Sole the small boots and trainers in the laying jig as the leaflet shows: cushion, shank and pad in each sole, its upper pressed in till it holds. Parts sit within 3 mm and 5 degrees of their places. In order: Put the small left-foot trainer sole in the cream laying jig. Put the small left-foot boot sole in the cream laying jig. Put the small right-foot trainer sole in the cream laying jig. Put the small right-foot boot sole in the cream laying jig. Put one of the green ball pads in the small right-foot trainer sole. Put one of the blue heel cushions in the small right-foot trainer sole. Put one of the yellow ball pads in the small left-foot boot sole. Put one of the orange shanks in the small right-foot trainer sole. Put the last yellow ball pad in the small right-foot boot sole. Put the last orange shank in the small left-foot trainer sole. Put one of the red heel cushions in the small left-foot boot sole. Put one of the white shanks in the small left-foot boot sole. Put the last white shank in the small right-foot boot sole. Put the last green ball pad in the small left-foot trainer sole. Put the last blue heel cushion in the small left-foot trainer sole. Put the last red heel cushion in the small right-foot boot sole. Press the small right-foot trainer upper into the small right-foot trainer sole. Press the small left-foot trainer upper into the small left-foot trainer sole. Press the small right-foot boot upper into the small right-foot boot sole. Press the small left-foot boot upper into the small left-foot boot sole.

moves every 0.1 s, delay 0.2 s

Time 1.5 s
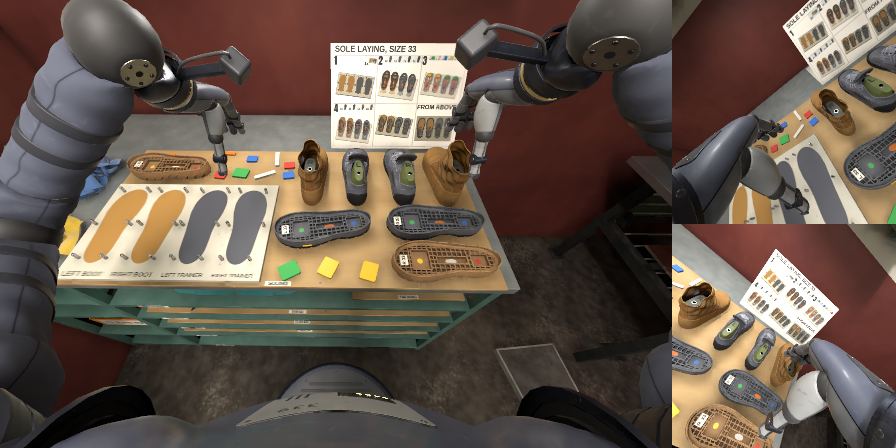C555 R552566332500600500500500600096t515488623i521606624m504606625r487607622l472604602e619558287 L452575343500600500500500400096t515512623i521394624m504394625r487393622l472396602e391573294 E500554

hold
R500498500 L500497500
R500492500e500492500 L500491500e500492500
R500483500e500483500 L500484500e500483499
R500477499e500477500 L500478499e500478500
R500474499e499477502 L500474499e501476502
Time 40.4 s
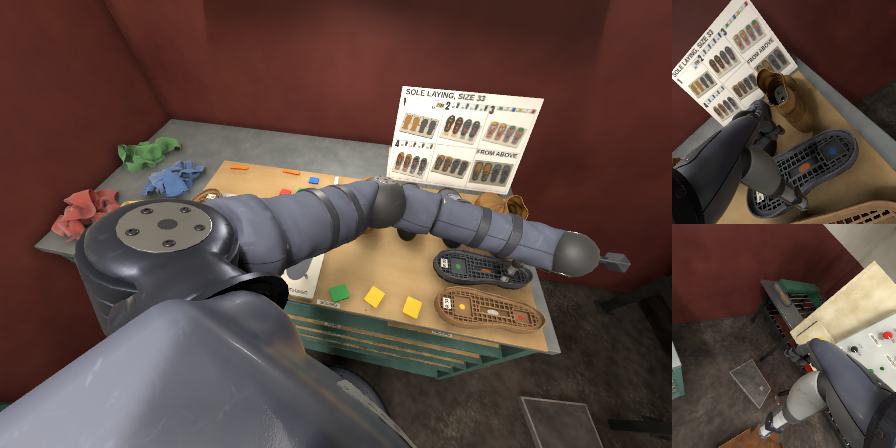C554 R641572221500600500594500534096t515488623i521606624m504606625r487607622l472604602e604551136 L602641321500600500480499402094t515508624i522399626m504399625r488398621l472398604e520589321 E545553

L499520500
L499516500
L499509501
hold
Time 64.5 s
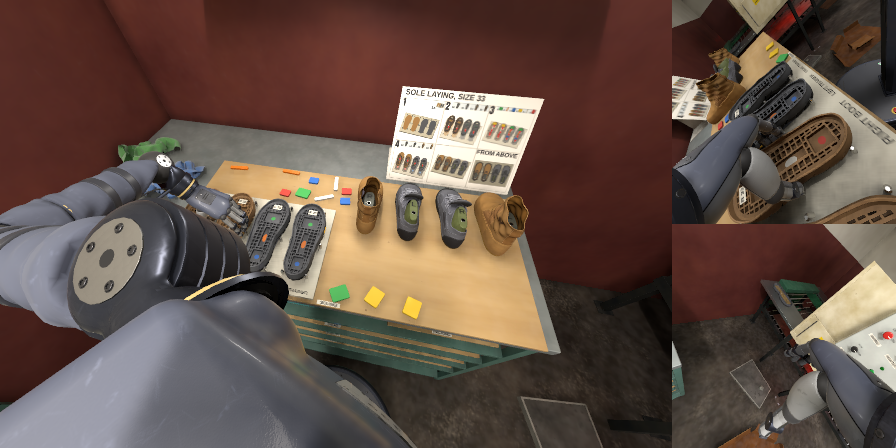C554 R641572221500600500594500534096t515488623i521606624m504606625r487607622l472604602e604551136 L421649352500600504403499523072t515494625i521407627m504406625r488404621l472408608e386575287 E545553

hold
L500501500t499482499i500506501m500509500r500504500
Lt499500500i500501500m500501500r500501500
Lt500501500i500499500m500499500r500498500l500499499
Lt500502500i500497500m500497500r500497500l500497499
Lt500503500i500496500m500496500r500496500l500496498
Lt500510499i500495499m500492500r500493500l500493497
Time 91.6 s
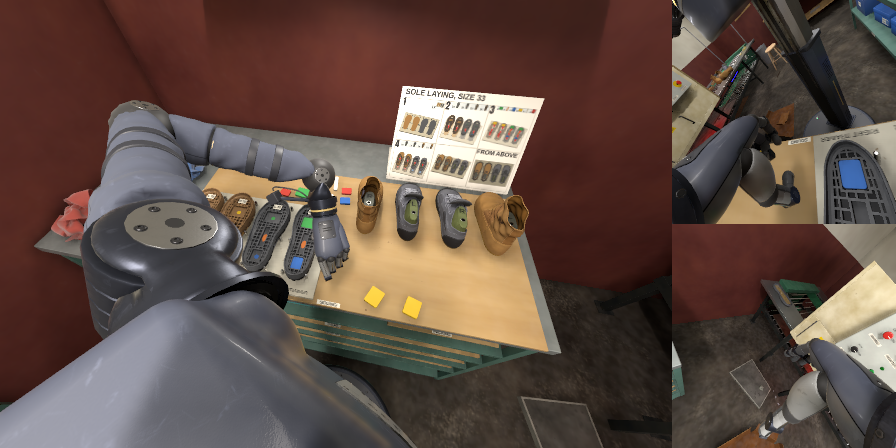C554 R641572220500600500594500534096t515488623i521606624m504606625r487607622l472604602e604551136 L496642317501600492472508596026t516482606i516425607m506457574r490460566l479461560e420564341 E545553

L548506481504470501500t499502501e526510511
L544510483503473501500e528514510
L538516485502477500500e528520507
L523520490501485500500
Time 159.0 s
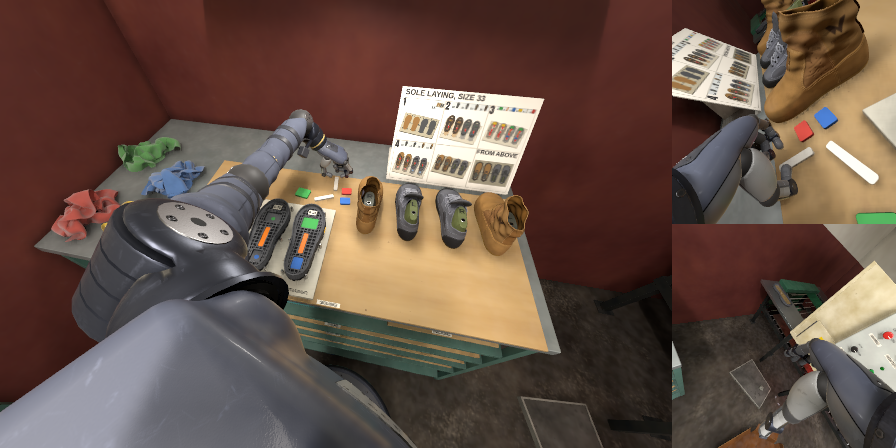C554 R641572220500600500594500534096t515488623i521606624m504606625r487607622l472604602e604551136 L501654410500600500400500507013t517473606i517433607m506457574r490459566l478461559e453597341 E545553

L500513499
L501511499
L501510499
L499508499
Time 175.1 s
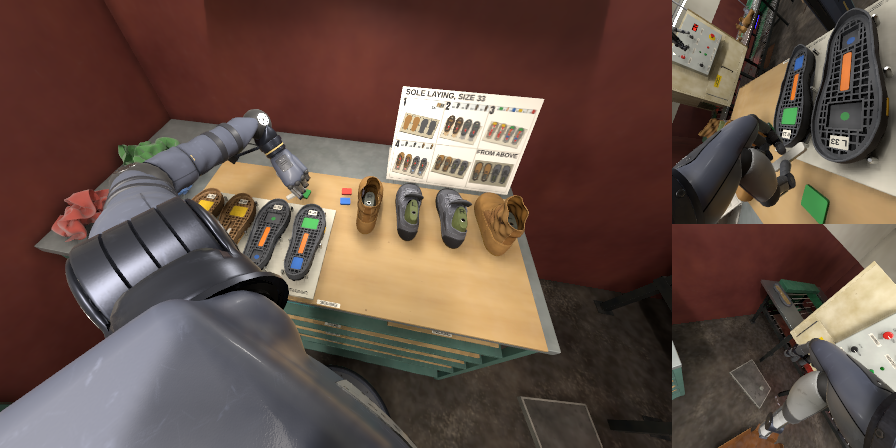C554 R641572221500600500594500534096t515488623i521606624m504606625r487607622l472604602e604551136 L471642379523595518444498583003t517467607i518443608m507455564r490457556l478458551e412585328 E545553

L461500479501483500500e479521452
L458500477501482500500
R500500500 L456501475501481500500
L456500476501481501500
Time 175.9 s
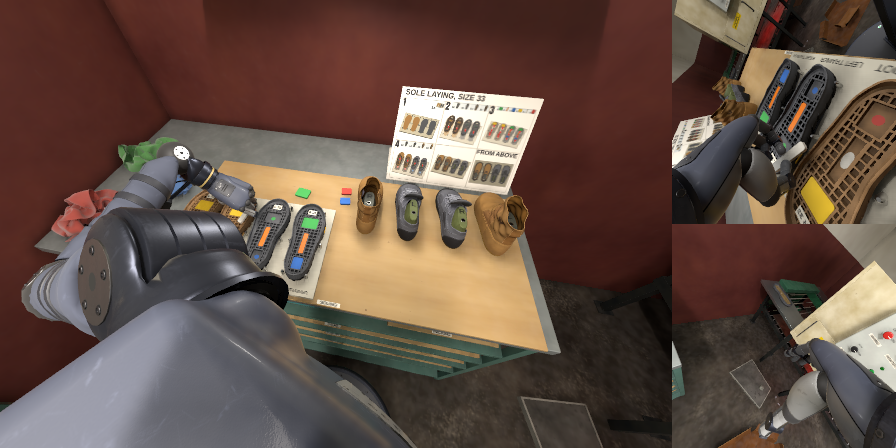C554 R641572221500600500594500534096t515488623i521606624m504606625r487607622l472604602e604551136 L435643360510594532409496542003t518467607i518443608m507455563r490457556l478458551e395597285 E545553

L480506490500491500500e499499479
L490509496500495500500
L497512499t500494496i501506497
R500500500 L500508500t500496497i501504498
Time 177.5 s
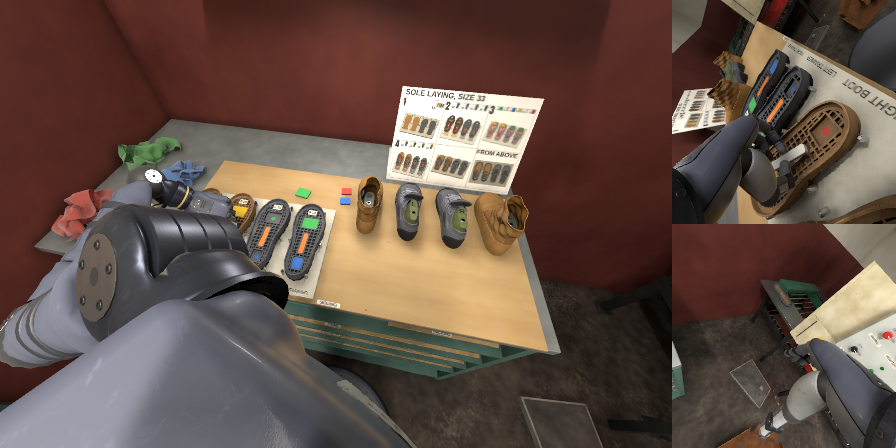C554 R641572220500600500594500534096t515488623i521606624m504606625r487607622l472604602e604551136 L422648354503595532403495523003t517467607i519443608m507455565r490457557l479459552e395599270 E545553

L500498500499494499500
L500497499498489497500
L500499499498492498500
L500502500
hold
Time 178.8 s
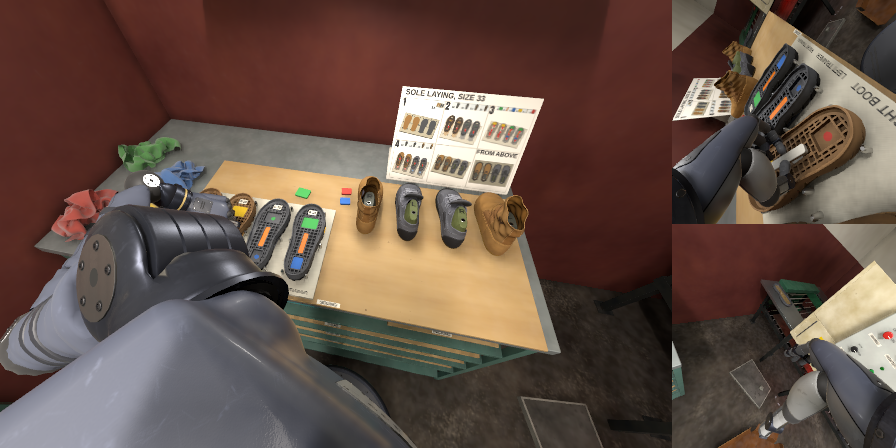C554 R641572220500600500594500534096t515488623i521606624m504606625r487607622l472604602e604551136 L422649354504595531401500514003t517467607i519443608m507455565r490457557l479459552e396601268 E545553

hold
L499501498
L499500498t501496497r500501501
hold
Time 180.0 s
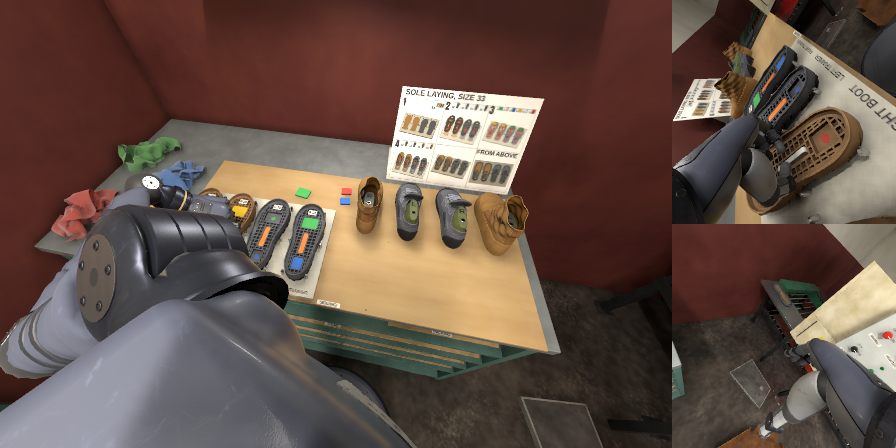C554 R641572220500600500594500534096t515488623i521606624m504606625r487607622l472604602e604551136 L422649353504595531401500513007t517470607i518440607m507455565r490457557l479459552e397601267 E545553

L500494500r500500504
L500492500m500500502l500500503
L500492499m500500502
L500495500r500500502l500500502
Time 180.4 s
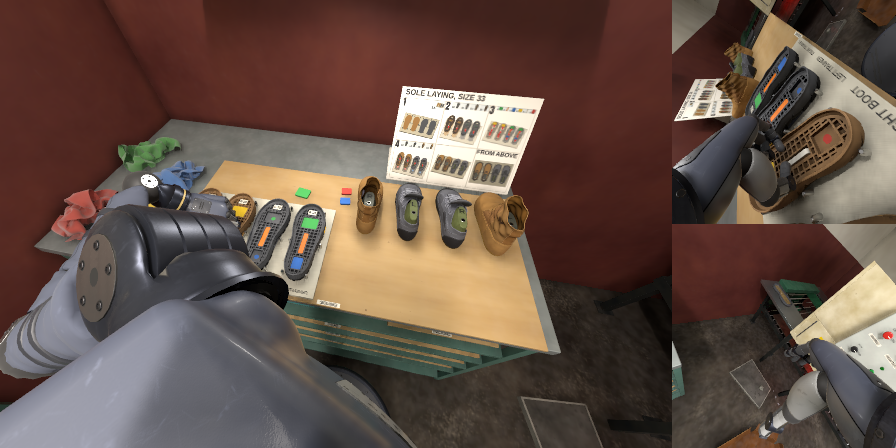C554 R641572220500600500594500534096t515488623i521606624m504606625r487607622l472604602e604551136 L422648353504595531401500513007t517469607i518438608m507457573r490459563l479461557e396601267 E545553

hold
L499500500
Lr500501501
L500498500t501500500
L500490500499501500500
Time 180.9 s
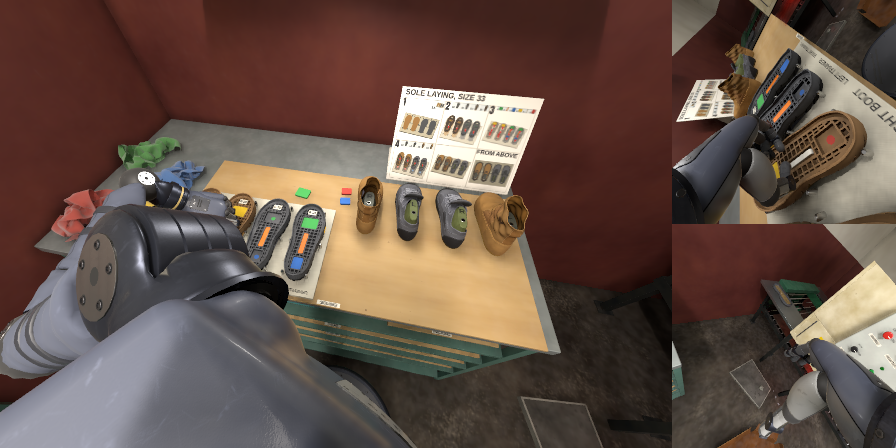C554 R641572220500600500594500534096t515488623i521606624m504606625r487607622l472604602e604551136 L422646353504595531401500513007t517469607i518438608m507457574r490459565l478461560e396600267 E545553

L500484501496501501500t501502500i500498500e497496509
L500492503487503502500t500501500e494491526
L499503504479505503500t500502500i500498500
L498509504481505504500
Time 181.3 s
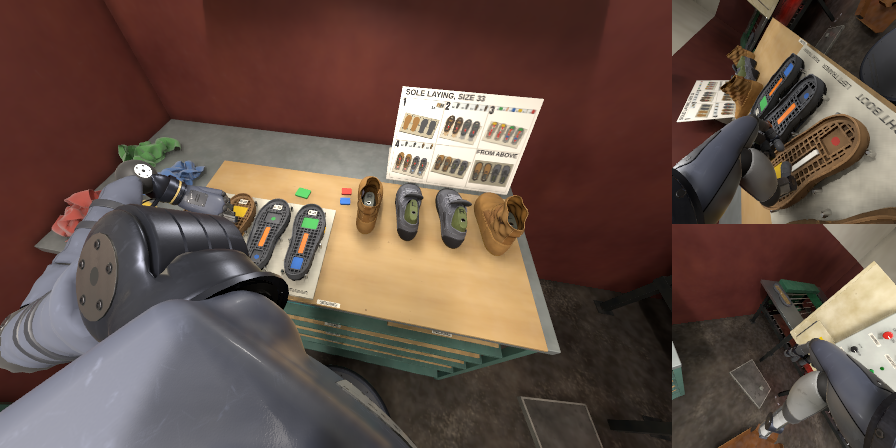C554 R641572221500600500594500534096t515488623i521606624m504606625r487607622l472604602e604551137 L422642353504597526401500515008t518470607i518437608m507457574r490460566l478461560e395599269 E545553

L498510503486503503500
L499506500492502502500
hold
hold
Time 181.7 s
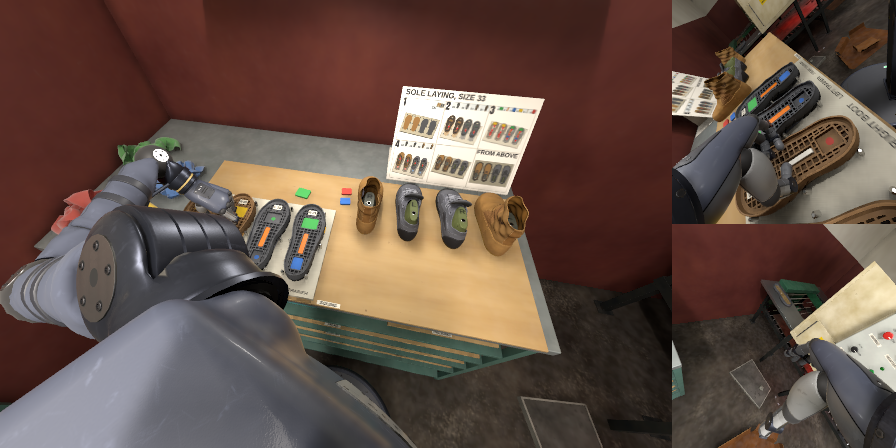C554 R641572220500600500594500534096t515488623i521606624m504606625r487607622l472604602e604551136 L421646353500600500402500521010t518471607i518435608m507457574r490460566l478461560e393593284 E545553

hold
L500508501500498499500
L499515502
L499515501500499500500
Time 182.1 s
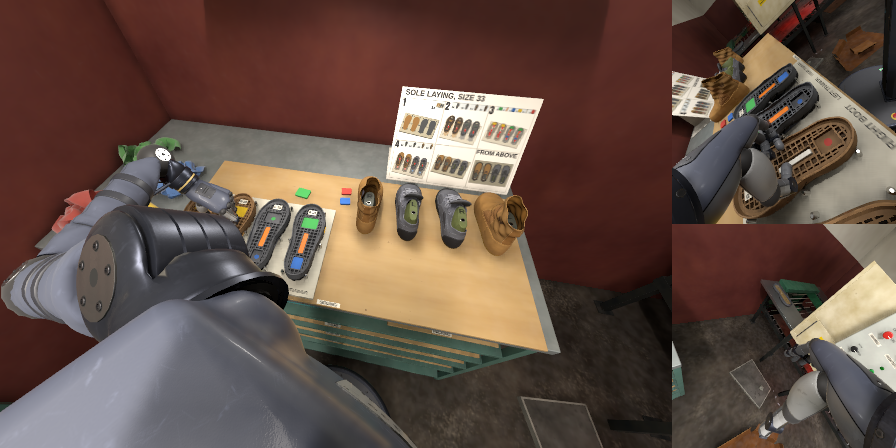C554 R641572220500600500594500534096t515488623i521606624m504606625r487607622l472604602e604551136 L421646353500600500402500521010t518471607i518435608m507457574r490460566l478461560e393593285 E545553

L500511500
L500506499
Lt499496500i500505500
L500504500500500500500t500495500
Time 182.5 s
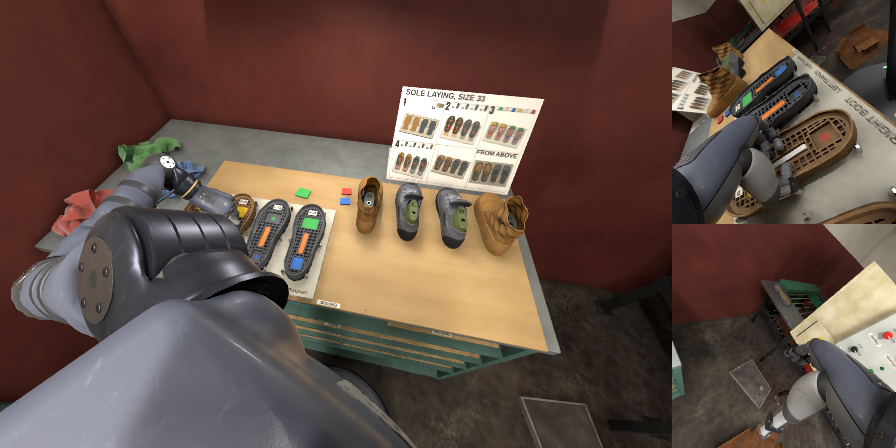C554 R641572221500600500594500534096t515488623i521606624m504606625r487607622l472604602e604551136 L421651354500600500402500519010t518471606i518435608m507457574r490460566l478461560e394595285 E545553

Li500505500
Li501505500
Lt500497500i501505500
Lt500497500i501506500
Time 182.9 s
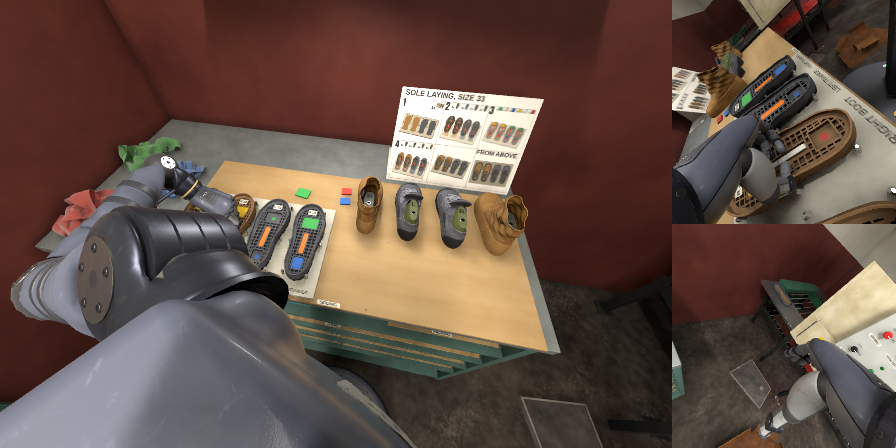C554 R641573221500600500594500534096t515488623i521606624m504606625r487607622l472604602e604551137 L421651354499600500402499519004t517468606i518441608m507457574r490460566l478461560e394595285 E545553

Lt500496500i500505499
Lt500496500i500501500
Lt500496500i500499500
Lt500496499
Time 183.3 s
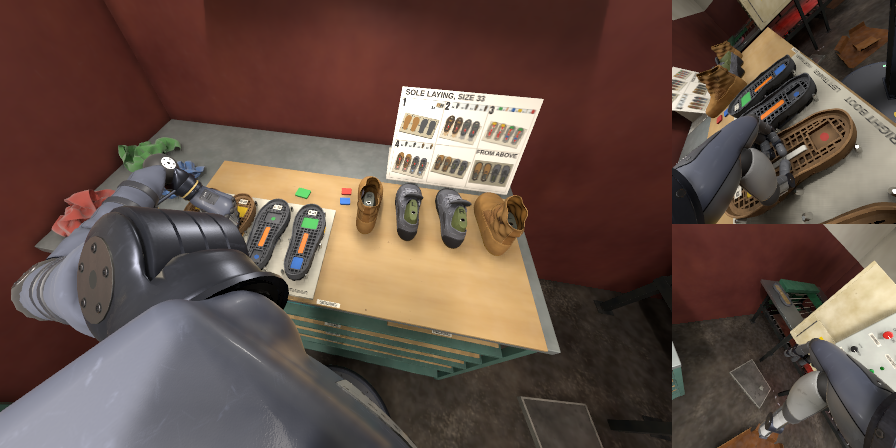C554 R641573220500600500594500534096t515488623i521606624m504606625r487607622l472604602e604551136 L421652354499600500402499519000t517465607i519446608m507457574r490460566l478461560e394595285 E545553

Lt500496499
L500501500t501495499
Lt501499499i500501500
Lt501497498i501504498m500500497r500500498l501500498
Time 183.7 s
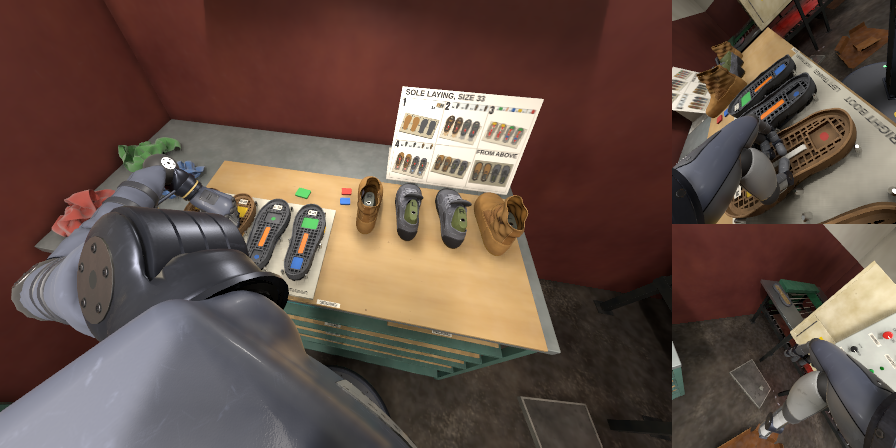C554 R641572221500600500594500534096t515488623i521606624m504606625r487607622l472604602e604551136 L421652354500600500402500519000t517463607i519445608m507457574r490460566l478461560e394595285 E545553

Lr500500497
Lt501496498m500500497l501500497
Li500503499m500500497r500500497
L499498500m500500497r500500497l500500498
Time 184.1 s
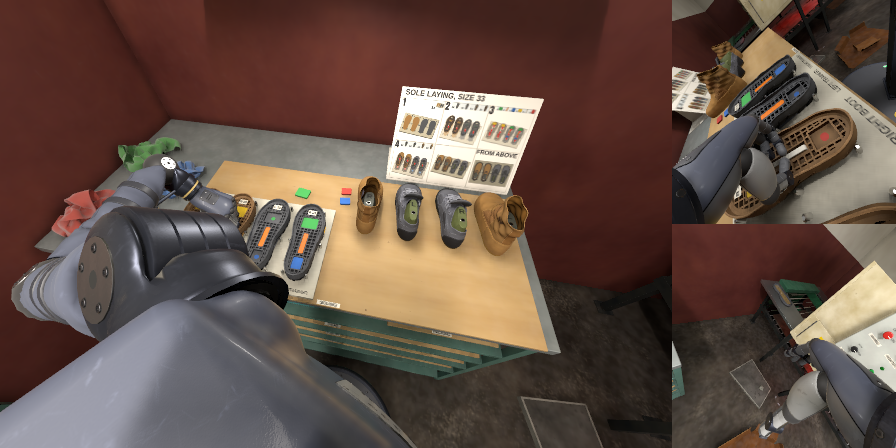C554 R641572220500600500594500534096t515488623i521606624m504606625r487607622l472604602e604551136 L421652353500600500402500519000t518462606i520448606m507457571r490460563l479461557e394595285 E545553

L500495500t500497499i500501500m500500497r500500497l500500498
L500493500i500502500m500500497r500500497l500500498
L500493500m500500497l500499498
L500489500t500497499r499499498l500499498
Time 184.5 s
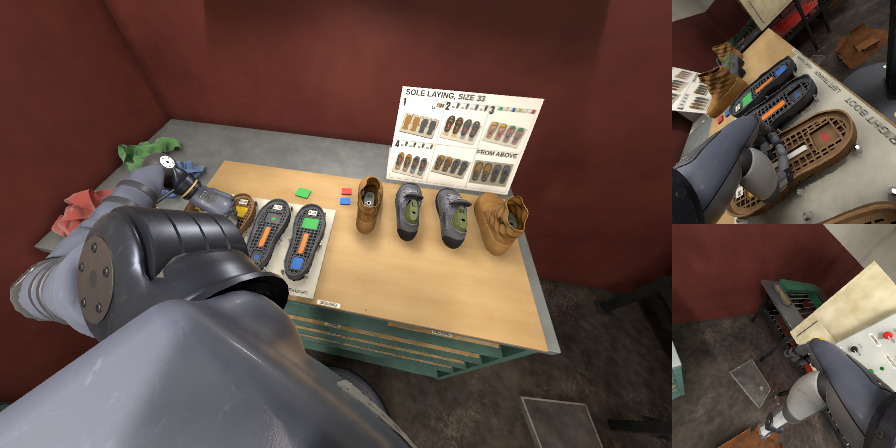C554 R641572220500600500594500534096t515488623i521606624m504606625r487607622l472604602e604551136 L421650353500600500402500519000t518460605i519448607m507456568r491460560l479461555e394595285 E545553

L500485500i500502499m500499498
L500485500r500499499l500499499
L499487499t501497499i501503499r500498499
L499492499
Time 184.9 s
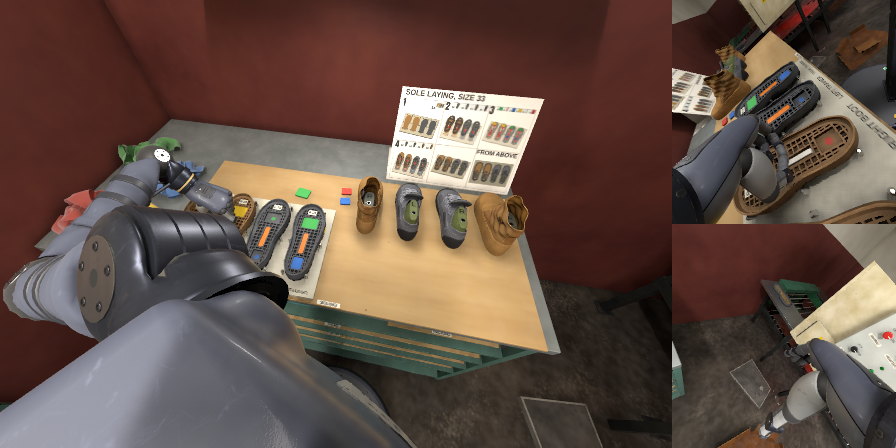C554 R641572220500600500594500534096t515488623i521606624m504606625r487607622l472604602e604551136 L421645353500600500402500519000t517460606i519449607m507456565r490459558l478460553e393594284 E545553

hold
Lt500496498
hold
L502500500
L511500498
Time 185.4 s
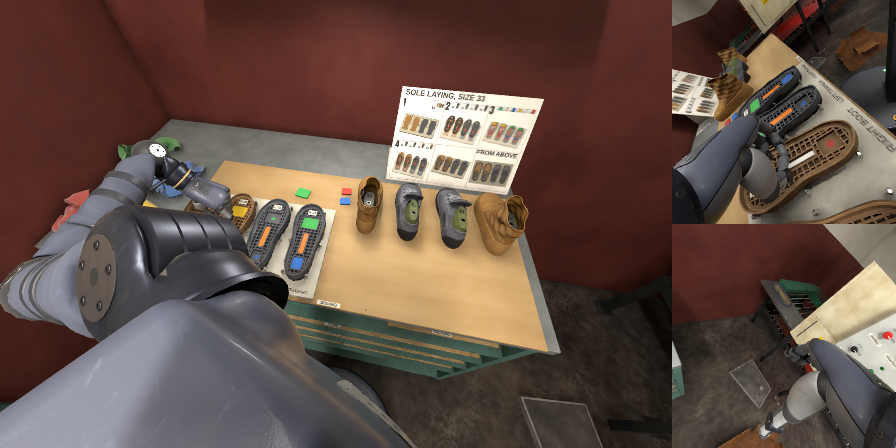C554 R641572220500600500594500534096t515488623i521606624m504606625r487607622l472604602e604551136 L421642353500600500402500519000t517460606i520449607m507455565r490458557l478459552e392593284 E545553

L522500496
L535501494
L545501491e503506498
L550499489e503505500
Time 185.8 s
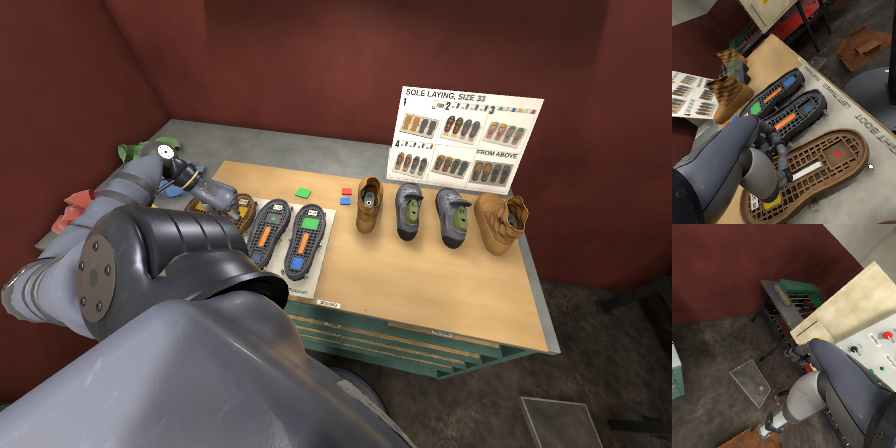C554 R641572220500600500594500534096t515488623i521606624m504606625r487607622l472604602e604551136 L428642352500600500402500519000t517460606i520449607m507455565r490458557l478459552e393594284 E545553

L553498488e504506503
L554499488
L554501489
L554501490
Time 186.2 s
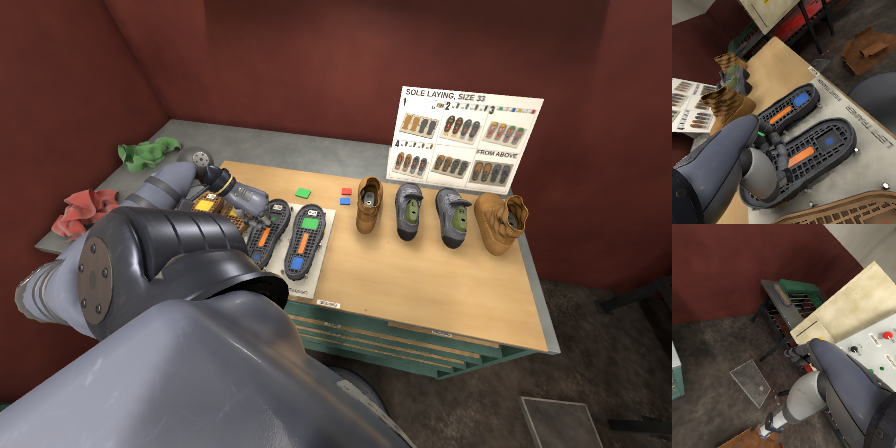C554 R641572220500600500594500534096t515488623i521606624m504606625r487607622l472604602e604551136 L451642347499600500402499519000t517460606i520449607m507455565r490458557l478459552e394596284 E545553

L553500491
L552499490
L553498488
L553499488
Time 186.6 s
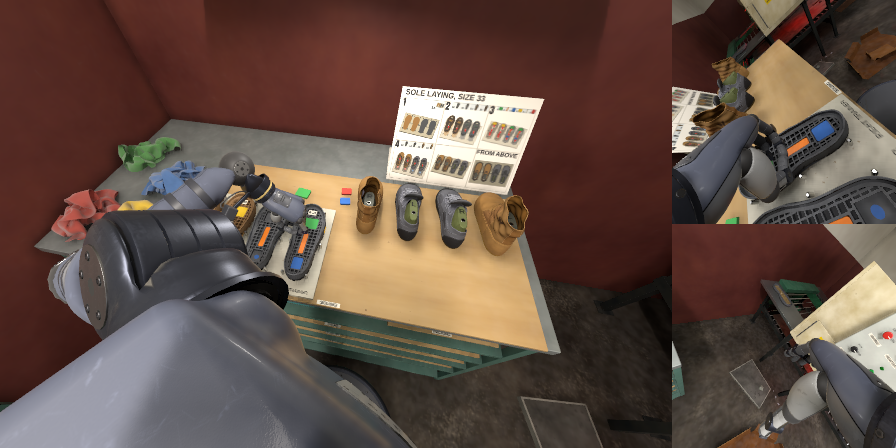C554 R641572220500600500594500534096t515488623i521606624m504606625r487607622l472604602e604551136 L474642343499600500402499519000t517460606i520449607m507455565r490458557l478459552e398599292 E545553

L554500490
L553503491
L550508491e532519521
L538521493
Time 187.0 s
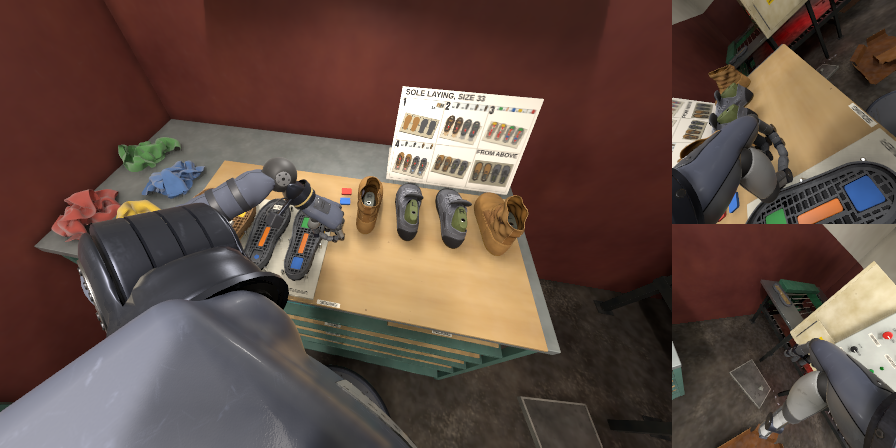C554 R641572220500600500594500534096t515488623i521606624m504606625r487607622l472604602e604551136 L498642337499600500402499520000t517460606i520449607m507455565r490458557l478459552e406602305 E545553

L524531496
L511530498
L503523499
L499517500
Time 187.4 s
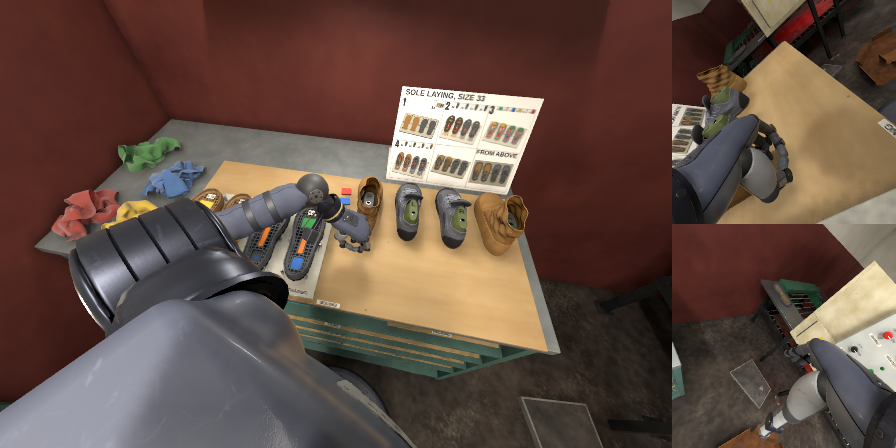C554 R641573220500600500594500534096t515488623i521606624m504606625r487607622l472604602e604551136 L513654335499600500402499519000t517460606i520449607m507455565r490458557l478459552e419612309 E545553

L499513500
L500508500t500501500i499498499m500500502r500501502l501501501
Lt500508501i498489501m499500506r500501504l501502503
Lt500514501i498483501r500502507l500502506
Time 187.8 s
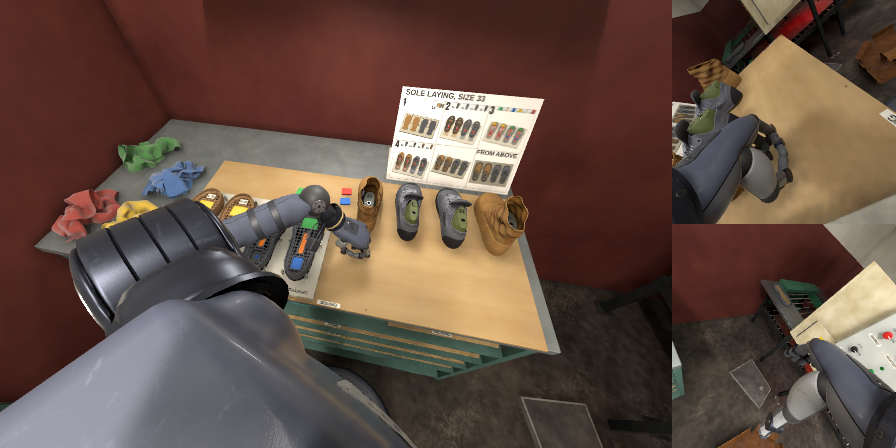C554 R641572220500600500594500534096t515488623i521606624m504606625r487607622l472604602e604551136 L513659335500600500402500519000t517460606i520449607m507455565r490458557l478459552e419613308 E545553

Lt500513501i498485501m500500504r500501506l500501505
Lt500509500m500500502r500501504
Lm500501504r500500502l500500502
hold
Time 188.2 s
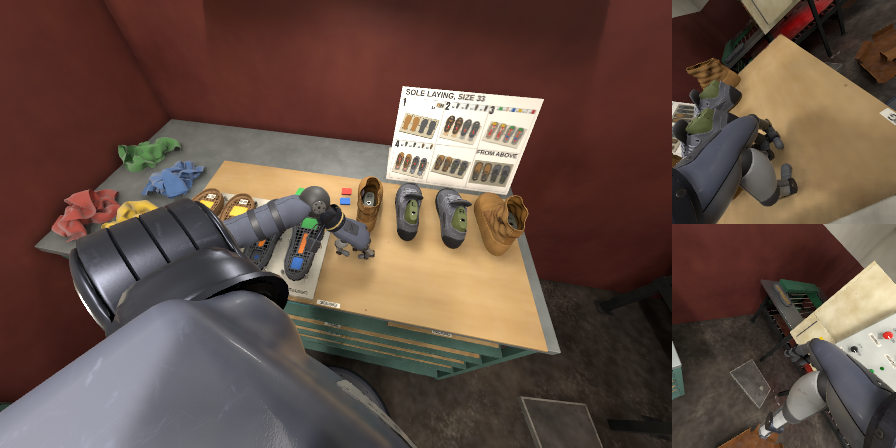C554 R641572220500600500594500534096t515488623i521606624m504606625r487607622l472604602e604551136 L513660335500600500402500519016t517474607i517431608m506456571r490460565l479461559e419613307 E545553

L500499500
L500495500
L500491501
L500489501
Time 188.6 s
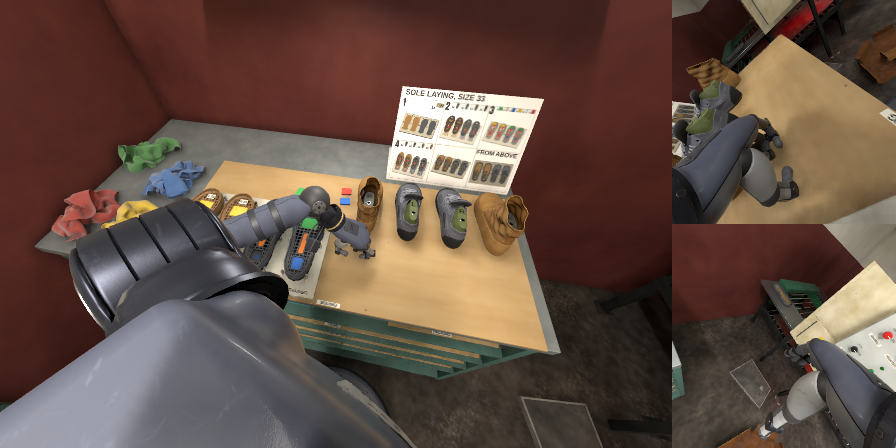C554 R641572220500600500594500534096t515488623i521606624m504606625r487607622l472604602e604551136 L513659334500600500402500519017t517476607i517430608m506457574r490460566l478461560e419613307 E545553

L500489501
hold
L500498500
hold
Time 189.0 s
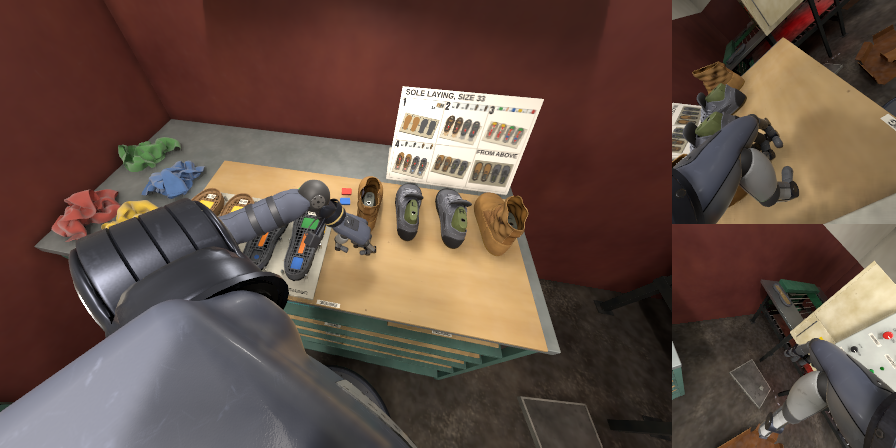C554 R641572220500600500594500534096t515488623i521606624m504606625r487607622l472604602e604551136 L513655335500600500402500519017t517476607i517430608m506457574r490460566l478461560e419612309 E545553

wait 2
Lt500502504i499496505
Lt501511513i498485514
Lt500524517i498473516
Lt499528512i500471508
Lt500524503
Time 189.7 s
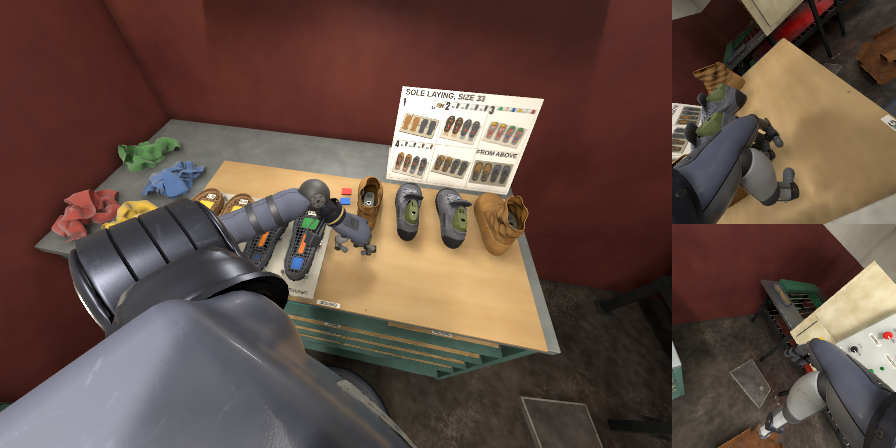C554 R641572220500600500594500534096t515488623i521606624m504606625r487607622l472604602e604551136 L513655335500600500402500519024t518479612i516424616m506457574r490460566l478461560e419612309 E545553

Lt498513499i501492499
hold
Lt498502499
hold
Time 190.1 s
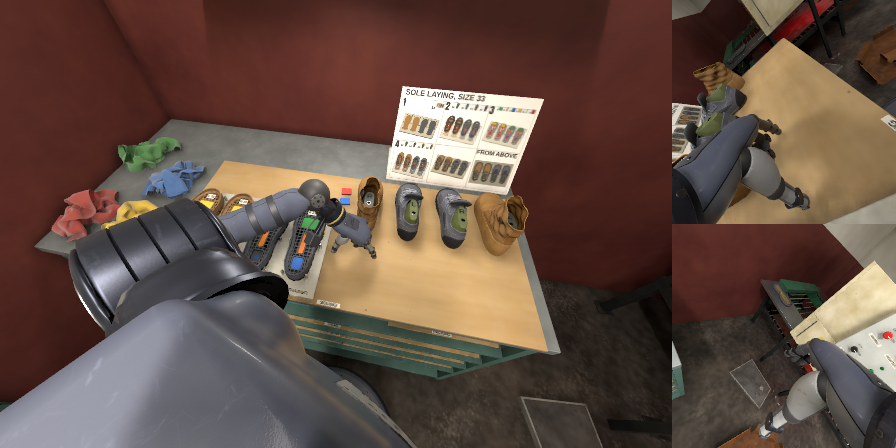C554 R641572220500600500594500534096t515488623i521606624m504606625r487607622l472604602e604551136 L513655335500600500402500519070t516511623i516394624m506457574r490460566l478461560e419612309 E545553

hold
hold
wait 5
L499490500
L496478501t500497501i499503501e496495504
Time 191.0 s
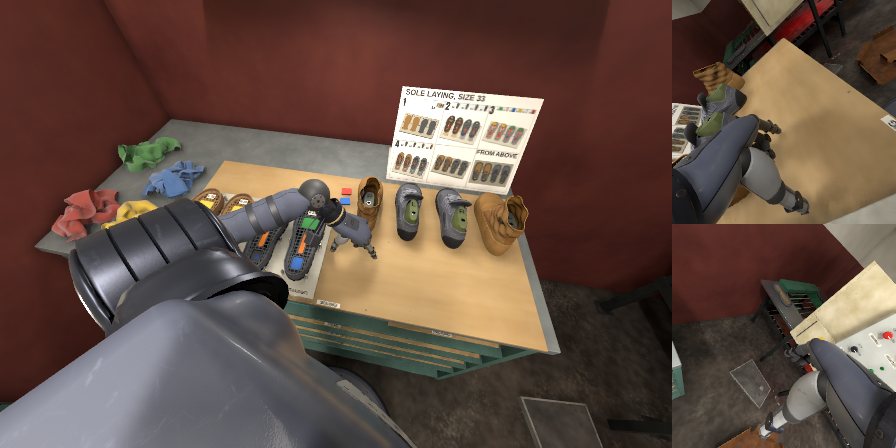C554 R641572220500600500594500534096t515488623i521606624m504606625r487607622l472604602e604551136 L513655335500600500402500519072t515512623i516394624m506457574r490460566l478461560e419612309 E545553

L487469503
L475467505t500492502i500508502
L461477508t500492502i500507502m500500499r500500499l501500499
L451490509t500495500i500503500m500499500r499500500l501500500e469482478
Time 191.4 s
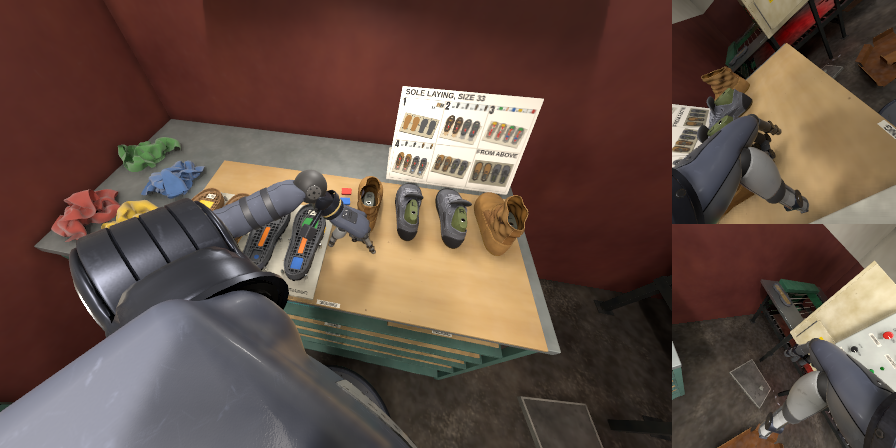C554 R641572220500600500594500534096t515488623i521606624m504606625r487607622l472604602e604551136 L510646336500600500402500519068t515510623i515396624m506457574r490460566l478461560e416609311 E545553

L446497510t500496500i500504500m500500501r500500501e473488470
L445500511t500494499i500507499m500500501r500500501
L446502511t500495500i500506500
L447502511500501501500t500495500i500504500m500500498r500500498l500500499
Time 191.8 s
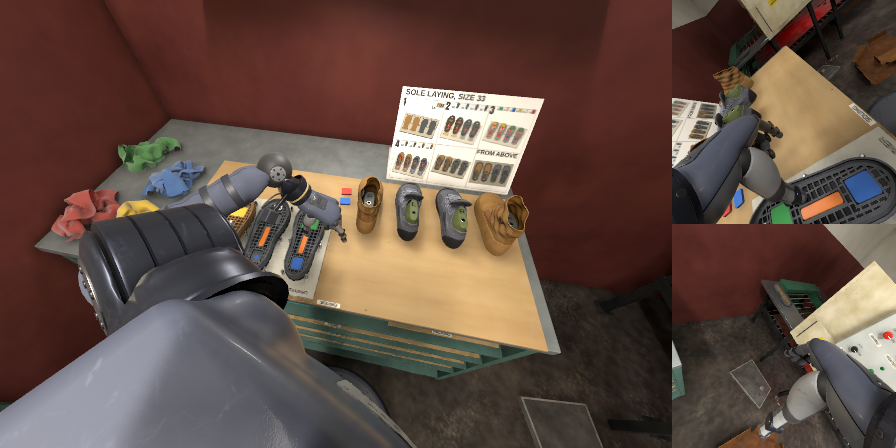C554 R641572220500600500594500534096t515488623i521606624m504606625r487607622l472604602e604551136 L488639340501600500402500519056t515502625i515405626m506456575r490460566l479461560e401600299 E545553

L445501512t500497500i500503500m500500499r500500499l500499500
L444501512t500489500i500511500
L445501511t500489500i500511500m500500501r500500501
L445501510t500489500i500511500
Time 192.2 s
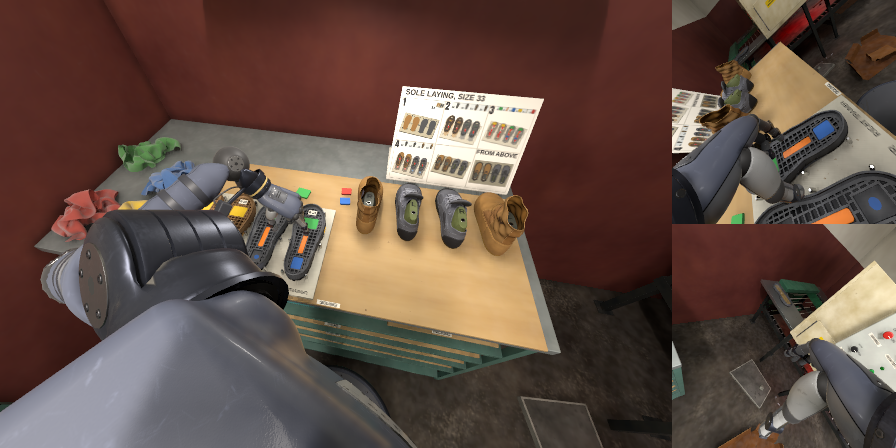C554 R641572220500600500594500534096t515488623i521606624m504606625r487607622l472604602e604551136 L467639345500600500402500520048t515496624i515410626m506456574r490460565l479461559e396598290 E545553

L445501510t500490500i500512500l500501500
L446501509t500491500i500512500
L449501508500501501500t500491500i500511500
L453502508t500490500i500506500
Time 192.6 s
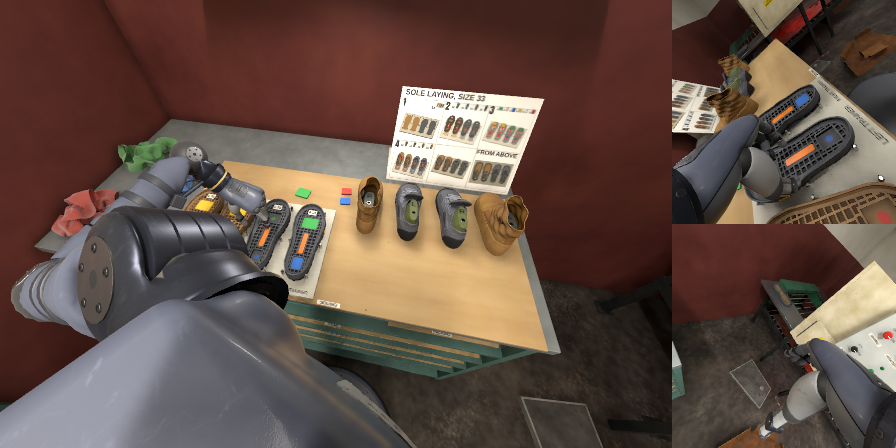C554 R641572220500600500594500534096t515488623i521606624m504606625r487607622l472604602e604551136 L440639350500600500402500520024t515481625i515427626m506456574r490460566l479461560e393594284 E545553

L466505506t500500499i500503499
L480507502t501495499i501508498m500500498r500500498l500499498
L491505500t500500499i500501500m501500500r500499500l501500500
Lt500495499i500503499m500500499r500500499l500500499
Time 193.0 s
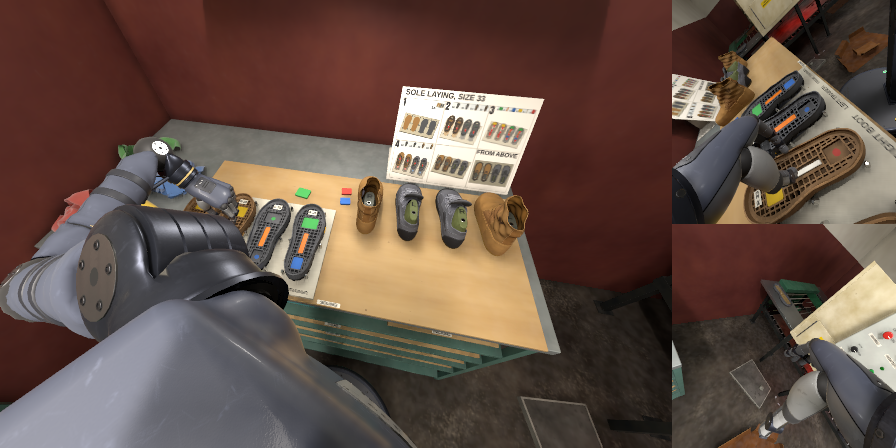C554 R641572220500600500594500534096t515488623i521606624m504606625r487607622l472604602e604551136 L423640352500600500402500521012t515473624i515435625m506456574r490460566l479461560e392593284 E545553

L500501500t500494499i500504499m500500497r500500497l500500498
Lr500500497l501500497
Lm500500497r500500497l501499497
Lt499502502i499495502m500500503r500500503l500500503
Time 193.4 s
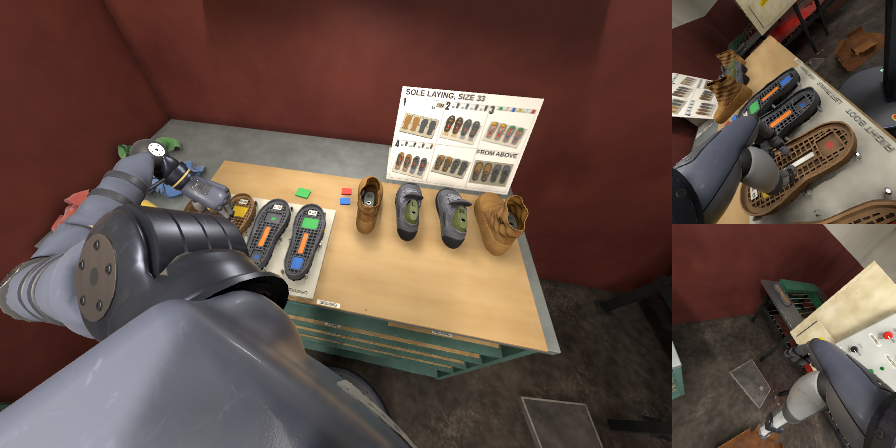C554 R641572220500600500594500534096t515488623i521606624m504606625r487607622l472604602e604551136 L421641353500600500402500521006t515469623i516440624m506456572r490460564l478461558e392593284 E545553

L500503500t500501501i500498501l500500503
L500508500t499502501i499496501m500500502r500500502l500500502
L500512500t500501500m500500501r500500501l500500501
L500513500
